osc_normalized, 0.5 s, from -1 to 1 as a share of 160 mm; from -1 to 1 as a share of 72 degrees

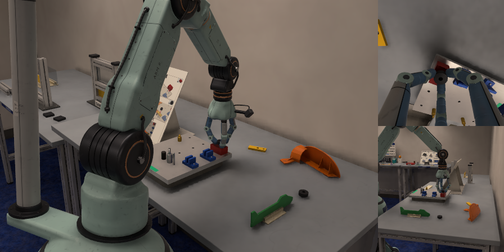R 455 -60 87, 1 0 -100, -87 49 -1, 22, tips 0 -20 146, 17 10 146, -15 9 144. Base. Camera -623 -450 612, 84 39 -38, 43 -90 1

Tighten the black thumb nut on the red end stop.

[0.003, -0.004, 0.001, 0.010, -0.004, -0.787, 0.92, 0.000, 0.058, -0.028, -0.061, -0.035, -0.046, 0.052, -0.037, -0.041, 0.000, 0.000, 0.000]
